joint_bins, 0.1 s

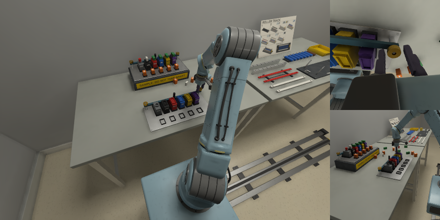R joints 36 37 9 96 -22 56 -59, 530 -263 68, 0 1 -100, 35 -94 0, 38. Torso joints 453. Base. Head -20 50. Camera 12 158 616, 60 -23 -77, -35 -94 0

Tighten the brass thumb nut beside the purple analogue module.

136 129 138 128 119 130 91 133 128 128 128 128 128 128
